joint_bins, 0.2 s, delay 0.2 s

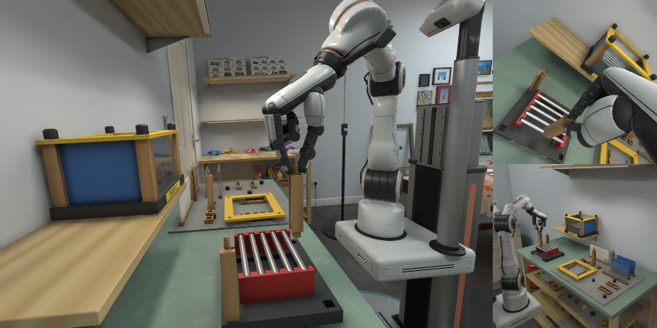R joints -49 -3 90 -53 83 29, 470 341 250, -1 -1 -100, 100 0 -1, 0, tips 21 53 177, 23 78 178, 9 64 89, -15 60 80, -31 60 72. Torso joints 356. Base. Camera 599 813 342, -7 -98 -18, -100 8 -5

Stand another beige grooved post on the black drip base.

117 143 113 121 136 135 0 128 128 128 128 128 128 128 128 128 128 128 128 128 128 128 128 128 128 128
